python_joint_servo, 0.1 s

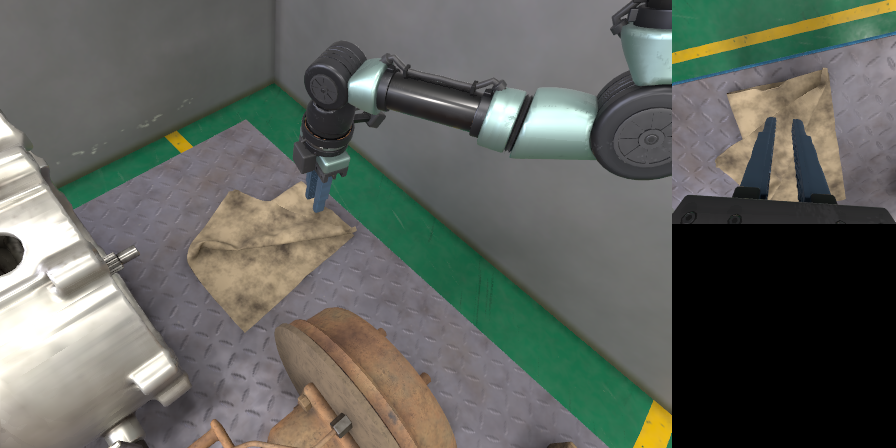R joints 54 -36 -26 110 -15 -78 -56, 237 1 70, 0 0 -100, -46 89 0, 18. Torso joints 802. Camera 283 386 600, -13 -53 -84, -99 0 15
arm.servo_j([0.935, -0.620, -0.460, 1.928, -0.264, -1.368, -0.978])
arm.gripper.move(0.018)
torso.move(0.802)

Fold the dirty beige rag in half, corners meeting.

arm.servo_j([1.105, -0.481, -0.643, 1.811, -0.282, -1.422, -0.696])
arm.gripper.move(0.021)
